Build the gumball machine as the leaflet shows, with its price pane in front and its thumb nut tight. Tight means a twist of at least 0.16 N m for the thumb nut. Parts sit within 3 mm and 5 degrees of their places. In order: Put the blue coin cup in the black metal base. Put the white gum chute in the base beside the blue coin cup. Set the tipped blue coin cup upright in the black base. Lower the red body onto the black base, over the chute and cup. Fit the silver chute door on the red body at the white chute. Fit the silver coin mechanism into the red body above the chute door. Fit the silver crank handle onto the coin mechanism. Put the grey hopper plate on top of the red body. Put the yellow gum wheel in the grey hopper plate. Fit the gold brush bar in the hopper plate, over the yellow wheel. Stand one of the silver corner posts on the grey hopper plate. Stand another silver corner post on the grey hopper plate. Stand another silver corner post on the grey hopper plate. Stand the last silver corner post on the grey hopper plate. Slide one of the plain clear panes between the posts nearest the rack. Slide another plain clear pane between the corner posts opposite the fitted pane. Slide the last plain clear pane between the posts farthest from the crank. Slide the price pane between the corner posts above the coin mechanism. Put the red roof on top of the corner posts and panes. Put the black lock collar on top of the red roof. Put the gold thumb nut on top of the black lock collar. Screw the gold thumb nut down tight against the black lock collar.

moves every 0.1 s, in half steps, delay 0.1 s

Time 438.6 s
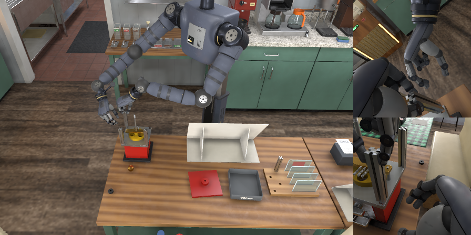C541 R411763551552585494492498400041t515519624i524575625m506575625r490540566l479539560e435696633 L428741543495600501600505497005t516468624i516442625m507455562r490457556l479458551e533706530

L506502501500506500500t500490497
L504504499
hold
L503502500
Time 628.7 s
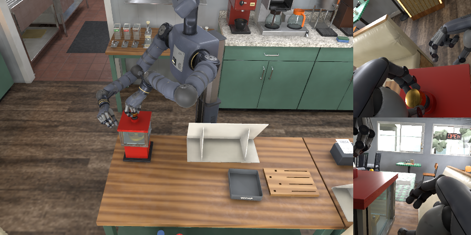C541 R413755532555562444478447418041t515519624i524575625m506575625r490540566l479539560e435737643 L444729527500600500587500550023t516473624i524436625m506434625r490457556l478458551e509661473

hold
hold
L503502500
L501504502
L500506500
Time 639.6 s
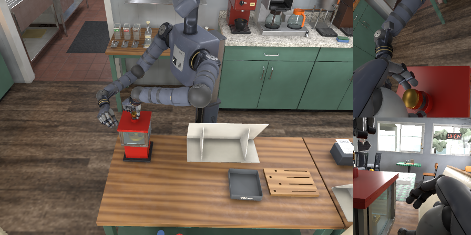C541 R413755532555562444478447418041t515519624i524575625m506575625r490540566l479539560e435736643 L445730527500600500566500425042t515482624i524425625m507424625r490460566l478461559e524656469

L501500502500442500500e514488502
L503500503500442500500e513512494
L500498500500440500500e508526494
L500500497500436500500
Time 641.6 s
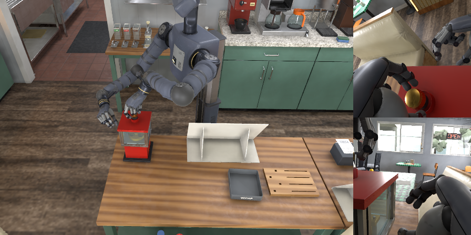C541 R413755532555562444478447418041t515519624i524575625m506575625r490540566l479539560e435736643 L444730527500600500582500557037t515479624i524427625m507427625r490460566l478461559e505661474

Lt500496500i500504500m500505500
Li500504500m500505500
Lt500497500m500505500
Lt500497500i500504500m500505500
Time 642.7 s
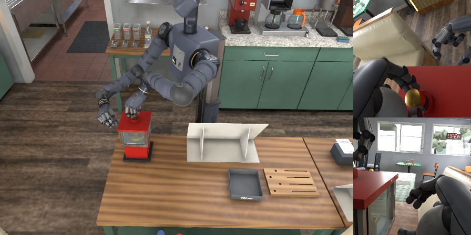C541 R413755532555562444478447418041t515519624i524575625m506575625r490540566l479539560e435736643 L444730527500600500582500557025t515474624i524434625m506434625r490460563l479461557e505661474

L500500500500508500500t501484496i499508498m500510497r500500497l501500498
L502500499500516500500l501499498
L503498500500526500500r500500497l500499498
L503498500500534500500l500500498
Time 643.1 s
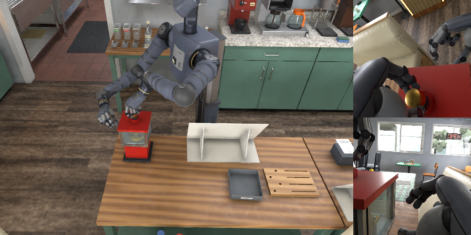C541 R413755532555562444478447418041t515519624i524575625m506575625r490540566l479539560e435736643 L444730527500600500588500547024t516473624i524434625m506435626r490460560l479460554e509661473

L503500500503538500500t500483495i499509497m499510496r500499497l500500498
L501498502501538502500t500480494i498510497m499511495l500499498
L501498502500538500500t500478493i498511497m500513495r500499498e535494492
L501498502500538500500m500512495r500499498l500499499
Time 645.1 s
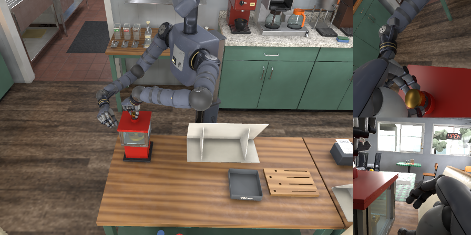C541 R413755532555562444478447418041t515519624i524575625m506575625r490540566l479539560e435736643 L444730527500600500557500418024t515474624i524435625m505435625r489457556l478458551e523662469

L503500500500540500500
L503500500500538500500t501483495
L501500502500538500500
L501500502500538500500
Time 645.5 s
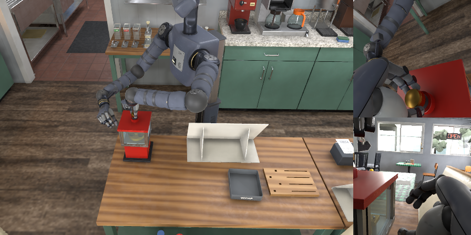C541 R413755532555562444478447418041t515519624i524575625m506575625r490540566l479539560e435736643 L444730527500600500531500405023t515474624i524436625m505435625r489457556l478458551e518665469

L503500503500536500500t501482495i498507498m501509497
L503500503500538500500t501481495i498508498m501510497e469500509
L503500503500538500500t502478494i498509498m500511496
L501500504499538498500t502477493i499509497m500512495
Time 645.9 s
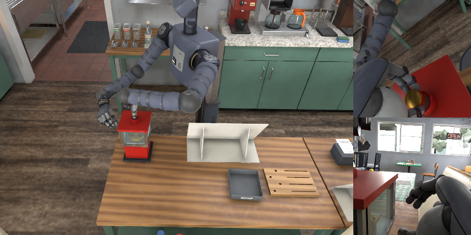C541 R413755532555562445478447418041t515519624i524575625m506575625r490540566l479539560e435736643 L444730527500600501502501400024t514474624i523436625m506436625r490457556l478458551e512666471

L501500504499538498500
L503500503500538500500
L503500503500538500500
L503500503498538501500e468498515
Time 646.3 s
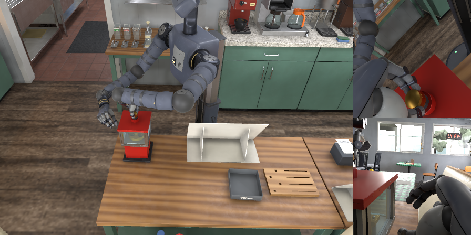C541 R413755532555562445478447418041t515519624i524575625m506575625r490540566l479539560e435736643 L444730527500600500473500404023t515474624i524437625m506436625r489457556l478458551e505668474

Re502500499 L501500502498536501500
L501500502499536498500
L501502502499538498500
L503502500500538500500
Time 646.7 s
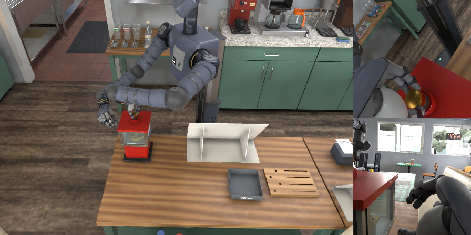C541 R413755532555562444478447418041t515519624i524575625m506575625r490540566l479539560e435736643 L444730527500600500447500415023t515474624i524437625m506436625r489457556l478458551e498667477

L501502502500538500500
L501502502497538500500
L501502502497538500500
L503502500499538498500
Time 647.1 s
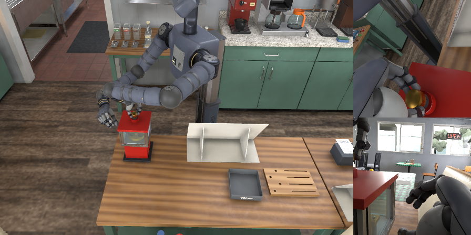C541 R413755532555562444478447418041t515519624i524575625m506575625r490540566l479539560e435736643 L444730527500600500425500434023t515474624i524436625m506436625r489457556l478458551e492668481

L503502500500538500500
L501502502498538501500e478494518
Re500500500 L501502502497538500500
L501500502499538498500
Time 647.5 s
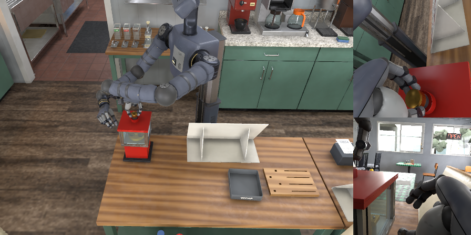C541 R413755532555562445478447418041t515519624i524575625m506575625r490540566l479539560e434737643 L444730527500600500409500459023t516474624i524436625m506436625r489457556l478458551e487667485

L501502502500536500500
L503502500498536501500
L503502500498538501500
L501502502497538500500e483484517
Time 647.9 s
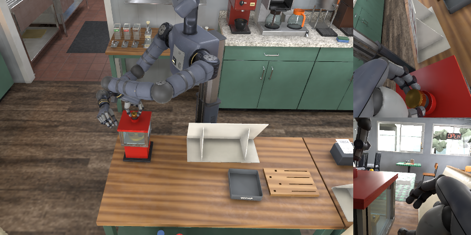C541 R413755532555562444478447418041t515519624i524575625m506575625r490540566l479539560e435736643 L444731527500600500401500486023t516474624i524436625m506436625r489457556l478458551e484667487

L502502499497538500500e482472519
L502502499498538501500t500476492i498508498m500510496
L501502502500530500500
L501504502500520500500
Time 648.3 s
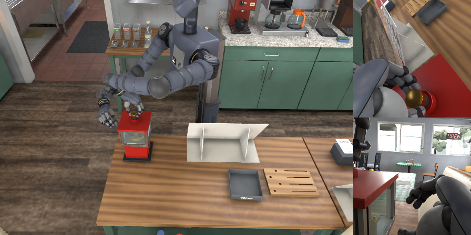C541 R413755532555562444478447418041t515519624i524575625m506575625r490540566l479539560e435737643 L444731527500600500401500513023t517474624i524436625m506436625r489457556l478458551e481663490

L501504502500512500500
hold
hold
L501504502498498501500t499482495i499507498m499508497
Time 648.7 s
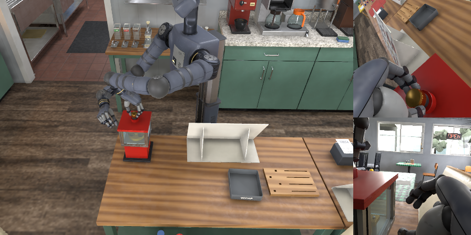C541 R413755532555562444478447418041t515519624i524575625m506575625r490540566l479539560e435736643 L444731527500600500402500518023t517473624i524435625m506436625r490457556l478458551e480663491

Lt499494498i500502499m500503499
Lt500501500i500499500m500499500
Lt500502500i500498500m501498500
Lt500503500i500496500m500497500
Lt500503500i500496500m500496500
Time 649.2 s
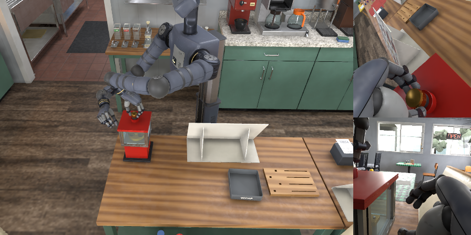C541 R413755532555562444478447418041t515519624i524575625m506575625r490540566l479539560e435737643 L444731527500600500402500517029t517477624i525433625m507434625r489457556l478458551e480663491

Lt499507500i499492500m500491500r500502504l501502502
Lt499505500r500501504l501503503
Lr500502507l501502506
Lt499500500r500500504l500501503
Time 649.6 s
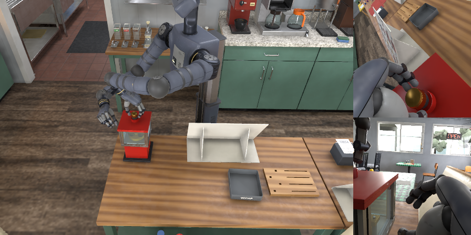C541 R413755532555562444478447418041t515519624i524575625m506575625r490540566l479539560e435736643 L444731527500600500401500517042t516482624i524425625m507425625r490459560l479461554e480663491

Lr500500504l500500502
L502498499500490500500r500500502l500500502e502494499
L502498499500478500500r500500502
L500500500500460500500r500500502
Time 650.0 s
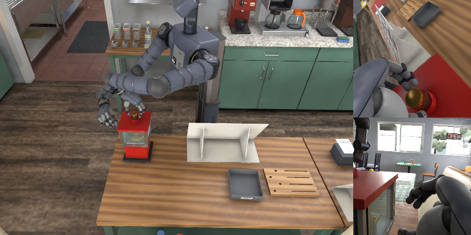C541 R413755532555562444478447418041t515519624i524575625m506575625r490540566l479539560e435736642 L444731527500600500400500509042t515482624i524425625m507425625r490459564l479461558e481663490

L501500502500444500500l500500502
L500500500500436500500r500501501e524504478
L499500498500434500500
L500498500500436500500
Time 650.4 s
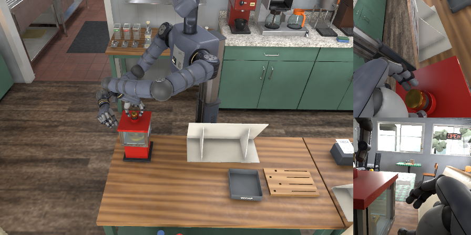C541 R413755532555562444478447418041t515519624i524575625m506575625r490540566l479539560e435736642 L444731527500600499407500463042t515482624i524425625m507425625r490460566l478461559e486664486

L501498502501436502500e539502472
L503500500501436502500
L502500499500436500500e545498469
Re502492499 L500498500500436500500
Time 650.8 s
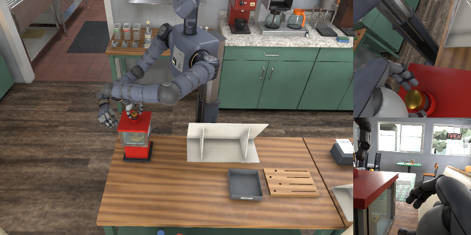C541 R413755532555562444478447418041t515519624i524575625m506575625r490540566l479539560e435736642 L444731527500600499436500423042t515482624i524425625m507425625r490460566l478461559e494665480

L500500500501436502500e550496473
L503500500501436502500
L500498500501434502500
L502500499500434500500e554492477
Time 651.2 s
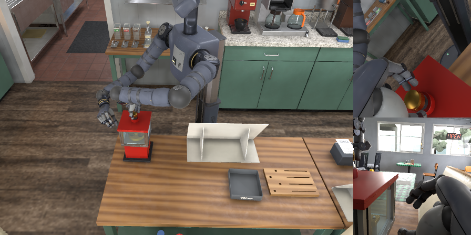C541 R413755532555562444478447418041t515519624i524575625m506575625r490540566l479539560e435737643 L444731527500600500481500402042t515482624i524425625m507425625r490460566l478461559e506664474

L502500499500436500500
L500500500501436502500
L502502499501436502500e550484488
L500498500500436500500
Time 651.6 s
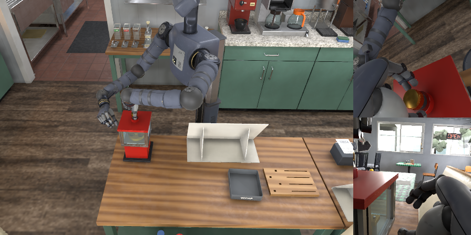C541 R413755532555562444478447418041t515519624i524575625m506575625r490540566l479539560e435736642 L445731526500600500530500405042t515482624i524425625m507425625r490460566l479461559e517661470

L500498500500436500500
L500498500500434500500e528462500
L500500500500436500500
L500500500500440500500
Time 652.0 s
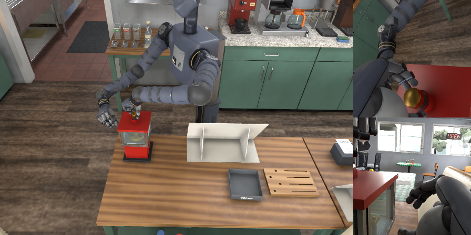C541 R413755532555562444478447418041t515519624i524575625m506575625r490540566l479539560e435736642 L445731526500600500572499430042t515482624i524425625m507425625r490460566l479461559e523653470

L501500502500446500500e507480505
L501500504500446500500e511520494
L501500502500440500500e511546488
L499498496500436500500
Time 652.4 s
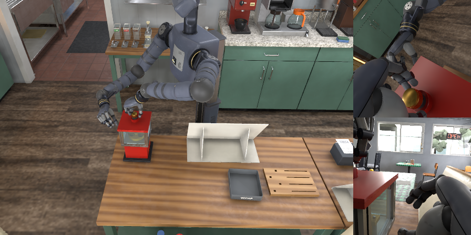C541 R413755532555562444478447418041t515519624i524575625m506575625r490540566l479539560e435736643 L445731527501600500594499466042t515482624i524425625m507425625r490460566l479461559e525655469

L499498496500436500500
L497498500498434501500
L497500503498434501500
L498500501500434500500
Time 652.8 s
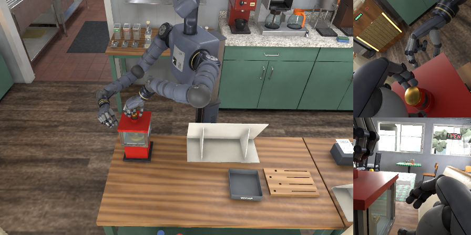C541 R413755532555562444478447418041t515519624i524575625m506575625r490540566l479539560e435737643 L445731526500600500599500515042t515482624i524425625m507425625r490460566l479461559e519659470

L501502502500434500500
L501502502500442500500e438496522
L498500501500460500500
L497500500499478498500
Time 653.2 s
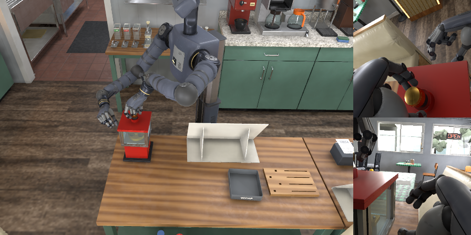C541 R413755532555562444478447418041t515519624i524575625m506575625r490540566l479539560e435737643 L445731527499600501584500554042t515482624i524425625m507425625r490460566l479461559e507659474

L498500501
L500500500500498500500
hold
Lt500495500i500504500m500505500
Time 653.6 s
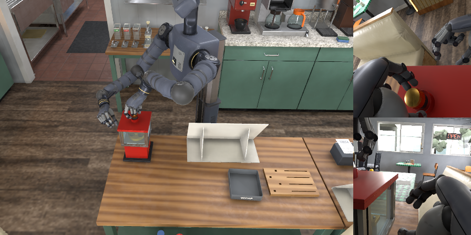C541 R413755532555562444478447418041t515519624i524575625m506575625r490540566l479539560e435737643 L444731527499600500582500557042t515482624i524425625m507425625r490460566l479461559e506659475

hold
hold
Lt500496500i500504500m500505500
Lt499496500i500504500
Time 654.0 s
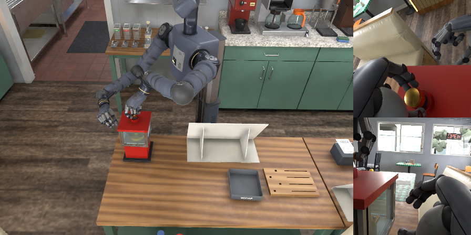C541 R413755532555562444478447418041t515519624i524575625m506575625r490540566l479539560e435737643 L444731527499600500582500557032t516477624i524429625m507430625r490460566l479461559e506659475

Lm500505500
Lt500496500i500504500m499500500
Lt500498499i500501500m500501499
Lt501489497i499504499m500505498r500500498l500500498
Lt501484495i499506498m500508497r500500497l501500497
Lt501485496i499507498
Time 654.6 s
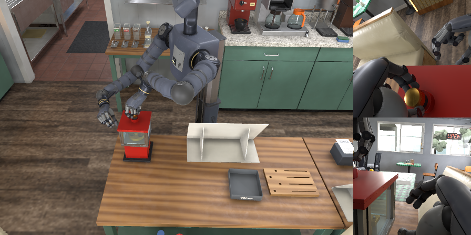C541 R413755532555562444478447418041t515519624i524575625m506575625r490540566l479539560e435737643 L444731527499600500582500557025t515473624i523432625m506433625r490460564l479461558e506659475

Lr500500497l501499497
Lr500500497
Lm500507498l500500498
Lr500499497l500500498
L500500500500504500500
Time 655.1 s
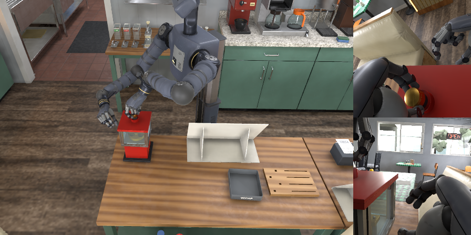C541 R413755532555562444478447418041t515519624i524575625m506575625r490540566l479539560e435737643 L444731527499600500582500557025t515473624i523433625m506434625r490460560l479460554e506659475

L502500499500510500500r500499497l500499498
L502498499500520500500
L502498499500530500500
L503498500500536500500r500499498l500499499
